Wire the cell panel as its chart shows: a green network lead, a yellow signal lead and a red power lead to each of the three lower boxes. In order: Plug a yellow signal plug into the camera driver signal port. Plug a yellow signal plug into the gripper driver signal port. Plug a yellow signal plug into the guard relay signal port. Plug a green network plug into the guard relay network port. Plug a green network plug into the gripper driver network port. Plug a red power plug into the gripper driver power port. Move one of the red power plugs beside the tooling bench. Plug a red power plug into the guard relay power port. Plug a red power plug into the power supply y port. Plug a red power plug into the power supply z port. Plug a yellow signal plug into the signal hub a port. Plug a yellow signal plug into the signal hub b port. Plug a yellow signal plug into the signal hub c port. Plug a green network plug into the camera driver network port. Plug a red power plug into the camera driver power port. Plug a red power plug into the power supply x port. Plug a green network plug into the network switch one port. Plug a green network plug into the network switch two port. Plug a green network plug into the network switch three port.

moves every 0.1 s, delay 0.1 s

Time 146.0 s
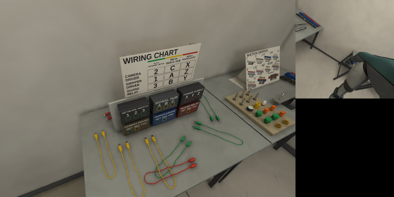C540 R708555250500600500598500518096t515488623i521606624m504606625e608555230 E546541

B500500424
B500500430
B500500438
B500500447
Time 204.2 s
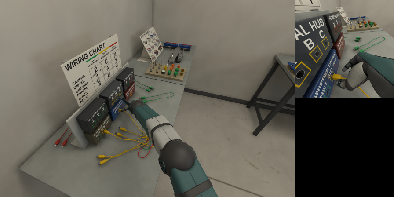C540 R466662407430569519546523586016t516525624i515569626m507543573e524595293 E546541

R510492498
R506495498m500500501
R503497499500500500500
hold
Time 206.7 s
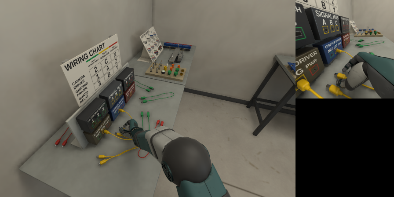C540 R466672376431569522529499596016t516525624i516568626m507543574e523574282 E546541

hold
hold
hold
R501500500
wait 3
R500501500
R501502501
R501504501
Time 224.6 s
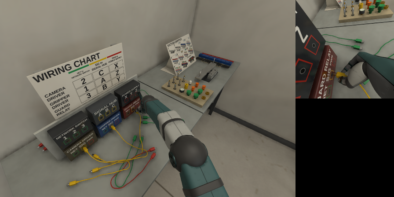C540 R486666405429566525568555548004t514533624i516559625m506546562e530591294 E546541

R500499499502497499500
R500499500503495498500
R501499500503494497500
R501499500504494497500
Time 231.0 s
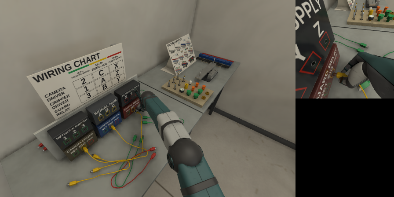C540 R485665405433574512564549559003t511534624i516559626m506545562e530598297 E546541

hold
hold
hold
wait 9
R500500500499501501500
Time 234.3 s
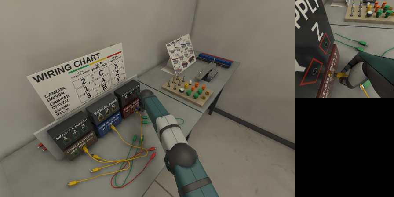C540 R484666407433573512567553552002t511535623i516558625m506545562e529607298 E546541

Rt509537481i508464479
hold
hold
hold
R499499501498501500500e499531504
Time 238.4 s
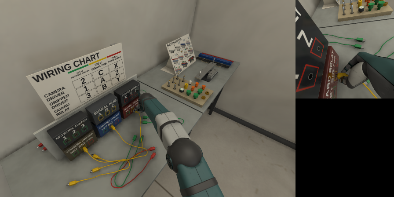C540 R483665407428565526569558544001t509536623i516559625m506546562e529597296 E546541

R493499503
R492499503
R492499503
R492498503
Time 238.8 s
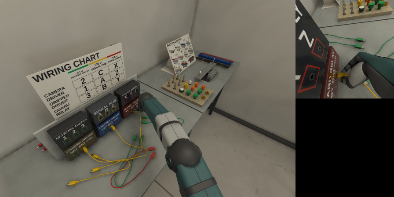C540 R483665408428565525569558543001t509537622i516560626m506546562e528598296 E546541

R492498504t510533483i508462478
R499501500500500500500
hold
hold
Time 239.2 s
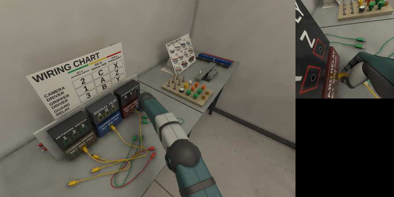C540 R483665408429565525569558543000t508537622i516560626m506545562e529598296 E546541

hold
R498499500
hold
R500500500500500500500
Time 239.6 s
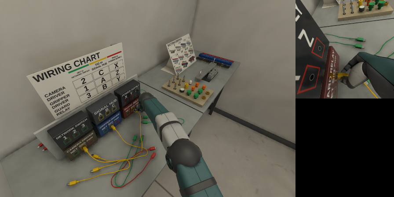C540 R483665408429565525569558543000t508537622i516559626m506546562e529598296 E546541

hold
hold
hold
R500500500
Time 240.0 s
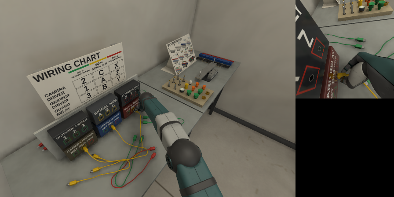C540 R483665408429565525569558543001t508537622i516559626m506546562e529598296 E546541

hold
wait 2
Rt510533484i507464480
Rt505517494i503481493
Rt500499500i500501500
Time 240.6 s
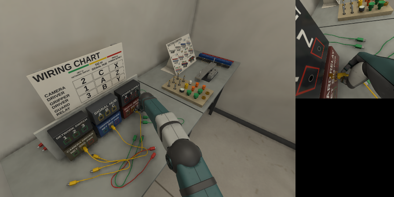C540 R483665408429565525569558543001t508537622i516559626m506546562e529598296 E546541

Rt500498500i499502500
Rt500496500i499504500
Rt503492500i499507499m500499503
Rt506491501i499507499m500500504
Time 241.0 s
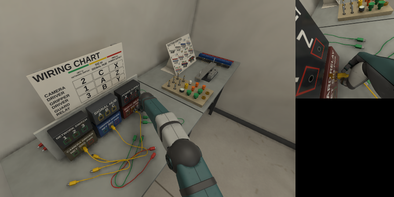C540 R483665408429565525569558543005t508534623i516562626m506546562e529598296 E546541

Rt505494501i499504499m500499505
Rt504498501i500501500m500499507
R500500499503499500500
R499500498508496501500m500501503
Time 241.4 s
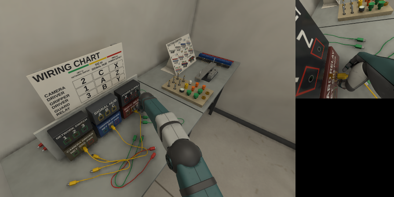C540 R483665408429565525569558543016t513526624i515568625m506544568e529598296 E546541

R499500498512495500500i500499500m500500502
R500501498513495500500m500500502
R501501498513495500500
R501501497513495499500m500500502
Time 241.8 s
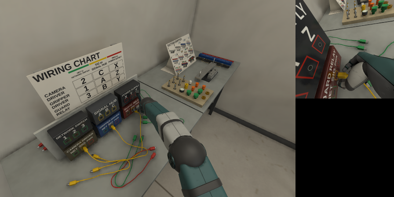C540 R483666407427561530565552555015t514526624i516568625m506544572e530591294 E546541

R501501497513495499500
R502501497514495499500
R502501498511496499500
hold
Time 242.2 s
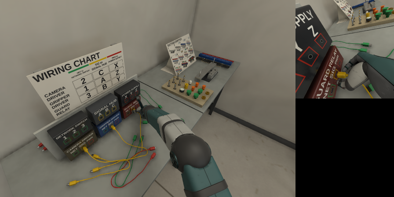C540 R483666406425555535561539569015t514526624i516568625m507544574e531586292 E546541

hold
hold
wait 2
R499500500
hold
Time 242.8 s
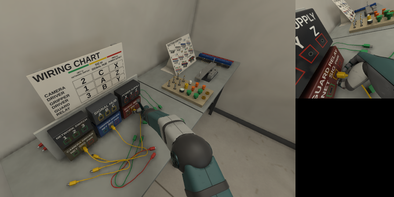C540 R484666406424554537560535572015t514526624i516568625m507544574e531585292 E546541

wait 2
R500501499
R500502499t501504500i500496500
hold
Ri500496500
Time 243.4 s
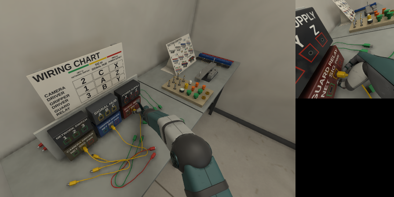C540 R483666406424554537560535572014t515527624i516567625m507544574e531585292 E546541

Rt500503500i500496500
Ri500495500
Rt500503501i499500500
Rt500503501i500501500
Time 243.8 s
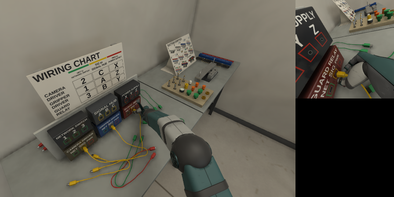C540 R483667406424554537560535572007t515531624i515562626m507544574e531586292 E546541

Rt500504500
Rt500506500
Rt501508498i501492498
Rt502521492i503478492m500500497
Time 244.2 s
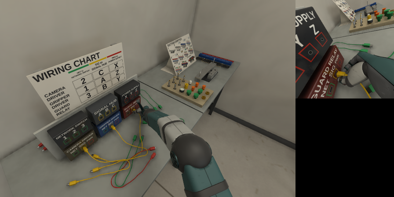C540 R483666406424554537560535572005t515534625i515563626m507544574e531586292 E546541

R501500500t504533483i506466483
Rt505537480i508464480m500500497
Ri508463480m500500497
Rm500500497
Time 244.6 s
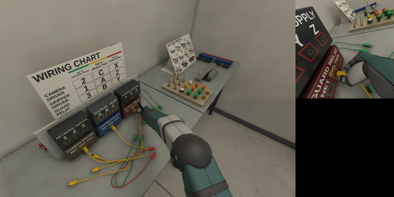C540 R483667406424554537560535572001t516537624i515561625m507544571e531585292 E546541

Rm500500497
Rm500500497
hold
Rm500500497
hold
R500499500498501500500m500500497
R499499500496502501500
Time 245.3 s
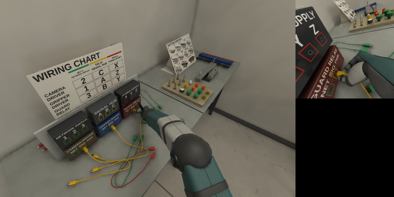C540 R483667406424554537560536572001t516537624i515561625m507544565e531586292 E546541

R498499500494503502500
R498499501494504503500
R497499501494504503500
R496499501494504503500
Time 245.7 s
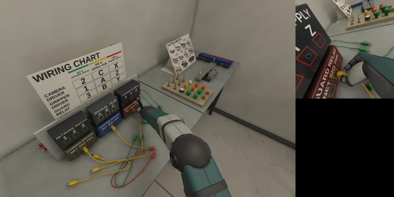C540 R483666406424555536562543565000t514537624i515561625m507544564e530586292 E546541

R495500502494504502500
R495500502495503502500
R495500502497502501500
R494500502
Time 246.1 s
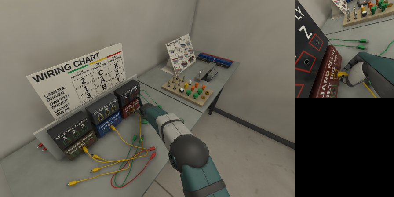C540 R482666407425555535564550558000t512538624i515561625m507544564e530588293 E546541

R494500503
R493500503
R493500503500500500500
R493499503
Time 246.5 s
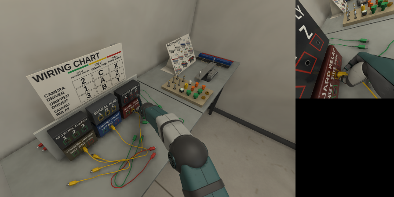C540 R482666407425556535564551558000t512538624i515561625m507544564e529589293 E546541

Rt510535481m500501499
R494500503
hold
hold
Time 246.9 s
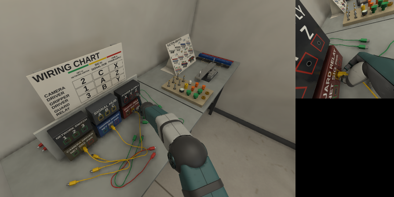C540 R481666408425556535564551557000t512538623i515561625m507545563e529589294 E546541

hold
R495501502502499500500
R496501501
R497501501502498500500t511535481
R497501500503498499500
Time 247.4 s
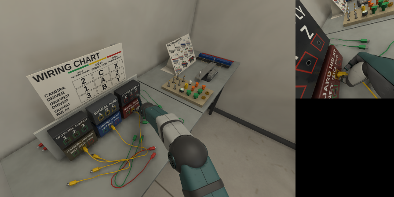C540 R482666408425555535564550558001t512538624i515561625m507545563e529589293 E546541

R498501500
R498501500502499499500
R499501499502498499500
R500501498503498499500
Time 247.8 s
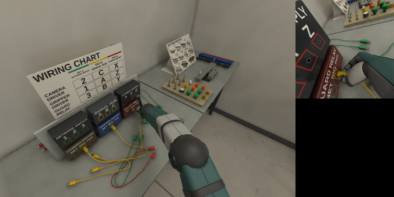C540 R482666407424555535563548561001t514537624i515561625m507545563e530588293 E546541

R500500498
R501500498502499500500
R502499498502499499500
R502499497502499499500
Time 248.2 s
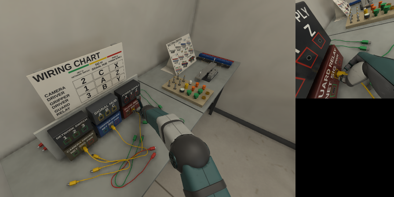C540 R482666407424555536563545564001t515537624i516561625m507545563e530587292 E546541

hold
hold
R502499498500500500500
hold
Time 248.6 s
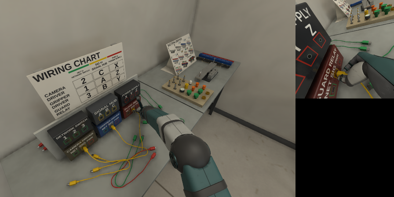C540 R483666406424555536562544565001t517537624i516561625m507545563e530586292 E546541

hold
R501499499
hold
R501499499
hold
R500499500
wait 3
Rt503526488i505473488
R501500499t501508498i501492498
Rt500499500i500501500
Rt500497500i499503500
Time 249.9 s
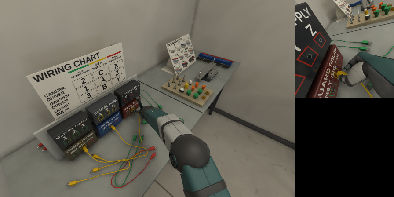C540 R482666406424555536562544565002t517536624i516561626m507545563e530587292 E546541

Rt500494499i500505499m500500501
Rt499489499i500509499m500500502
R500499500t499491500i500506500m500499507
Rt499495500i500501500
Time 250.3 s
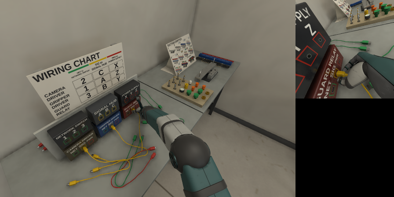C540 R482666406424555536562544565012t516530624i515567625m507545564e530586292 E546541

R501499500m499500506
R503498499i500498500m499499505
R505496498m500500502
R508492497m500500502
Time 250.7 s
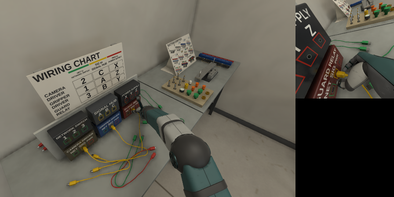C540 R483666406424555536562544565017t515525624i515569625m506544571e530586292 E546541

R510490495500500499500m500500502
R512488494500501499500
R513487494
R513487494
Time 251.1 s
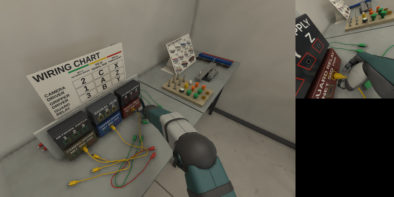C540 R487662404425555536563543565016t515525624i515569625m506543574e532581290 E546541

R510489495500500499500
R507492496
R505495498
R503497499500500500500
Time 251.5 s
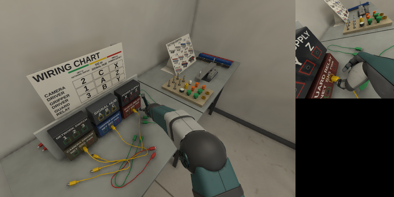C540 R491658402426556537564542564016t515525624i515569625m506543574e534576288 E546541

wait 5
R501500500
hold
hold
R501499500500500500500
R502499498499499499500
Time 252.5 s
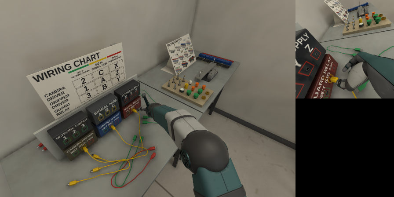C540 R492657402426556537564542564016t515525624i515569625m506543574e535575288 E546541

R504499497498498497500
R507498494497496494500
R509497492496494492500
R511496490495493491500
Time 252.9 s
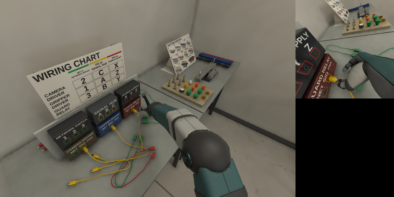C540 R494657401428560534564541565016t515525624i515569625m506543574e535574287 E546541

R512496489494492490500
R513497489494491489500
R512497489494490490500
R512496490493490490500
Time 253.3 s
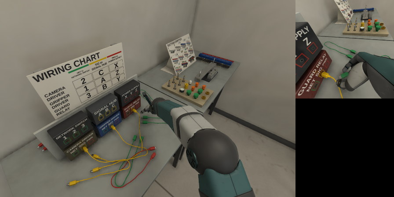C540 R499656396434572521562537569016t515525624i515569625m506543574e537571286 E546541

R512496490493490490500
R513498490493490491500
R513499489493490491500
R513497489492489492500
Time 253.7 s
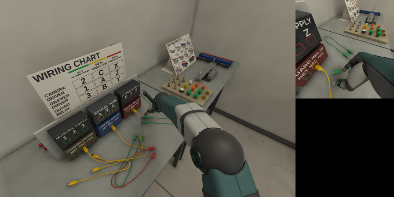C540 R504656391443582505557535574016t515525624i515569625m506543574e539570285 E546541

R513496490492489492500
R514497490492489493500
R514498490492489493500
R513498490492488493500
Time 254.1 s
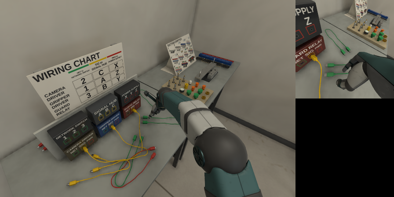C540 R510655386453587487549538579016t515525624i515569625m506543574e541570286 E546541

R513498489492488494500
R513497489492489495500
R513496489492489495500
R512497489491488495500
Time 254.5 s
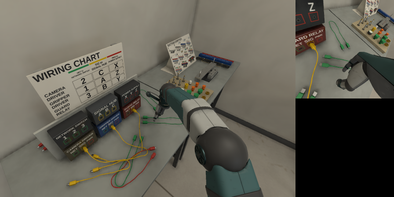C540 R516654381465589470539543582016t515525624i515568625m506543574e542572287 E546541

R512499488491487496500
R513499488491488496500
R514497489491488497500
R512497491492489498500
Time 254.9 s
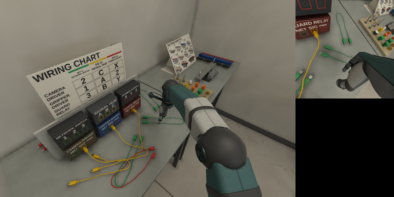C540 R522653375477586454527551582016t515525624i515568625m506543574e544574289 E546541

R509498492493490498500
R506499493494493499500
R505499495496495499500
hold
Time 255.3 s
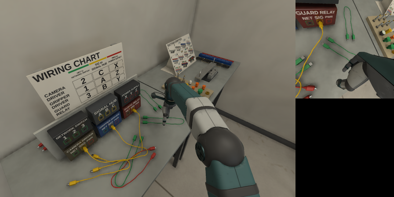C540 R526652372486581443518558579016t515525624i515568625m506543574e545577291 E546541

R501500499
hold
hold
B499500500
B493500499
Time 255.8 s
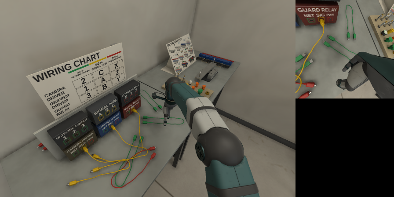C540 R527652371488580442516560579016t515525624i515568625m506543574e545577291 E546541

B481500497
B467500495
B455500493
B446501491
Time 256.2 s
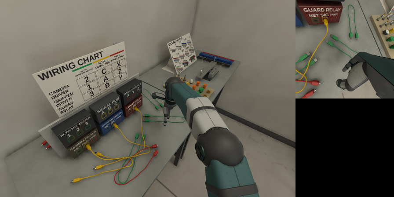C540 R527652371488580442516560579016t515525624i515568625m506543574e545577291 E546541

B439501490
B436501491
B436501493
B440501493
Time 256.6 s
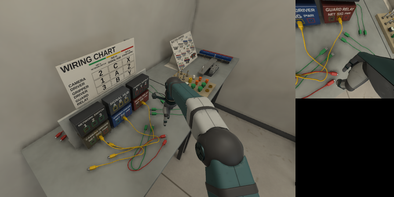C540 R527652371488580442516560579016t515525624i515568625m506543574e545577291 E546541

B446500494
B456500496
B468500496
B481500497
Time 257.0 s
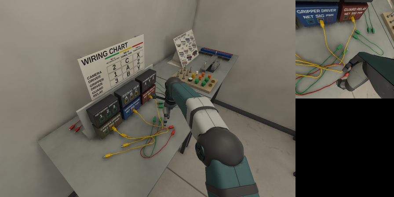C540 R527652371488580442516559579016t515525624i515568625m506543574e546577292 E546541

hold
hold
hold
hold
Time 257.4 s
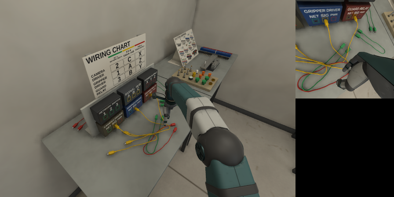C540 R527652371488580442516560579016t515525624i515568625m506543574e545577291 E546541

hold
R501500500 B500500500
R502500500
B500500501
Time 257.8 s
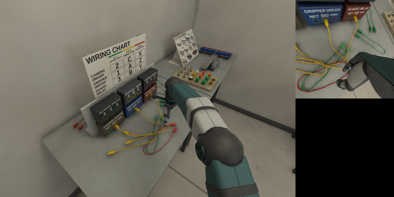C540 R527652371488580442516560579016t515525624i515568625m506543574e545577291 E546541

B500500502
R501500500 B500500503
R502500500500501500500 B501500504
R503500499 B501500505
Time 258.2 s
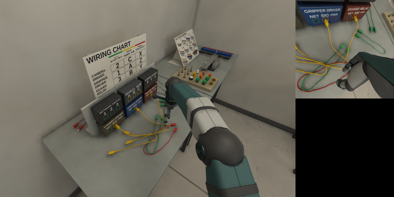C540 R528652371488580442516560579016t515525624i515568625m506543574e545577291 E546541

R503500500 B501500505
R504499500 B501500505
R505500500500501500500 B501500506
R506500499 B501500507
